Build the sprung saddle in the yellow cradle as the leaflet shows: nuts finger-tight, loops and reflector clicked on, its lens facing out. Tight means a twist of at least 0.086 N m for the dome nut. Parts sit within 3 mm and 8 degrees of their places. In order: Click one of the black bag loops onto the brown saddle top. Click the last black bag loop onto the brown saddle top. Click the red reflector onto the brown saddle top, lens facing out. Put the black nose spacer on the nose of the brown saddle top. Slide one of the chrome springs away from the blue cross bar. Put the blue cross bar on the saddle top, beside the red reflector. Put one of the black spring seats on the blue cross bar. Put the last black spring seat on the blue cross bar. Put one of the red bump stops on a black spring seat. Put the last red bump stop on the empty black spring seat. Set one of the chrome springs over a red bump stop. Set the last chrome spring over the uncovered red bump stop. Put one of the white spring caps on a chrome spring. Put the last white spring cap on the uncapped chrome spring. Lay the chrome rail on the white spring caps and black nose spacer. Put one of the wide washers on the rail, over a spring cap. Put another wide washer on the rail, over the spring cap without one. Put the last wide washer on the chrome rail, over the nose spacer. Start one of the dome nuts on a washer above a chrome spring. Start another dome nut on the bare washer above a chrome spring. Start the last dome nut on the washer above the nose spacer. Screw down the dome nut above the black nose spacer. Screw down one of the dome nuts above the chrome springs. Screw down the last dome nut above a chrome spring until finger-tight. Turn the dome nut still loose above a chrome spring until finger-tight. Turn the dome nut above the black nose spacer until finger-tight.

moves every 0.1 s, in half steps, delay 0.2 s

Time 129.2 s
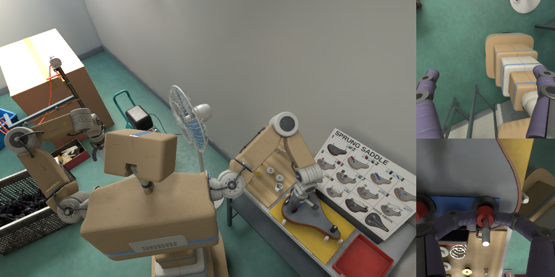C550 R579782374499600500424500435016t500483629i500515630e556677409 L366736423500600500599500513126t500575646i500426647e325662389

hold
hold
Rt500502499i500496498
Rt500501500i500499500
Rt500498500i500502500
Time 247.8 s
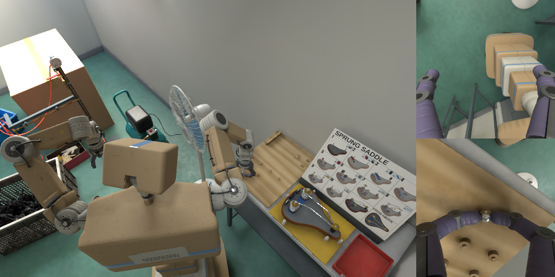C550 R527801430500600500406500534012t500485630i500514630e492689424 L368737413500600500599500513126t500575646i500426647e327662379

Rt500505498i500493497
R500496498
R500494498t500505498
R500492498i500492497
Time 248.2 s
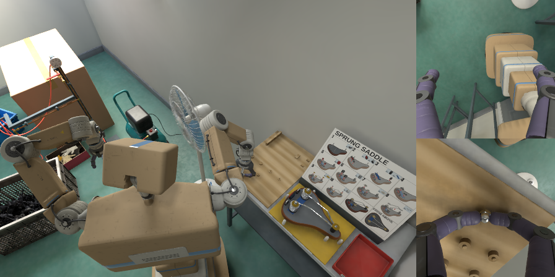C550 R527801430500600500406500534009t500486629i500512629e492689424 L368737413500600500599500513126t500575646i500426647e327662379

R500490498
R502488498
R502488498
R500490498
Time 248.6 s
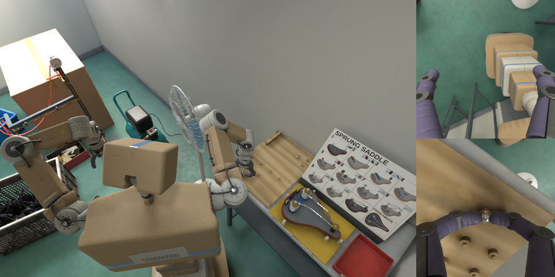C550 R527800430500600500406500534009t500487629i500512630e492688424 L368737413500600500599500513126t500575646i500426647e327662379

hold
hold
hold
R500478498
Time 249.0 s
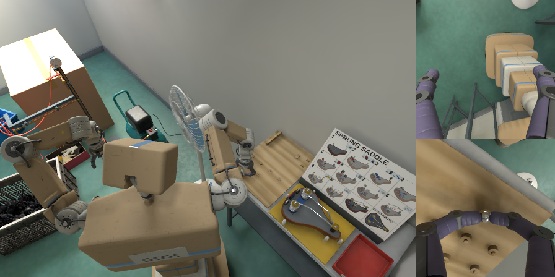C550 R527798430500600500406500534009t500487629i500512630e491687424 L368737413500600500599500513126t500575646i500426647e327662379

R500458498
R500440498
R500430496
R500428496
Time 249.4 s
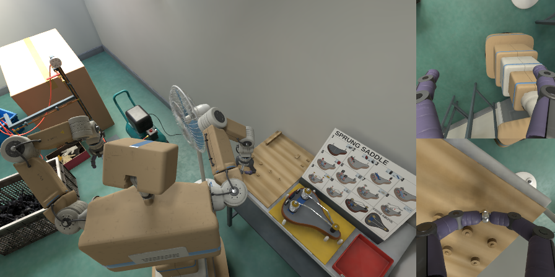C550 R527792430500600500406500534009t500487629i500512630e490683423 L368737413500600500599500513126t500575646i500426647e327662379

R502428498
R509430491500492500500
R519436481500480500500
R541454461498458502500
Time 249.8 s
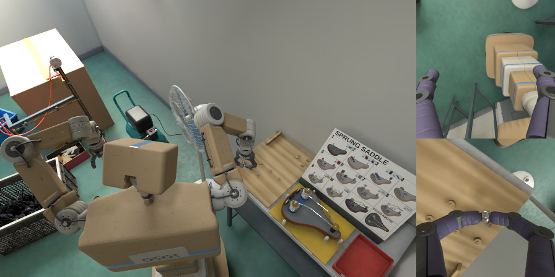C550 R527777430500600500406500534009t500487629i500512630e488672417 L368737413500600500599500513126t500575646i500426647e327662379

R566474441498434500500e550480499
R581484428500416500500t500505498i500491495
R591484420500406500500
R594484413498402500500
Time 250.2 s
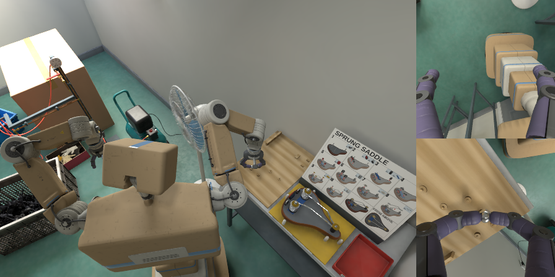C550 R537769421500600500400500498009t500487629i500512630e493665414 L368737413500600500599500513126t500575646i500426647e327663379

R592486415498404498500
R592486415500402498500
R594486413500400500500e603494479
R592486415500400500500e600498471
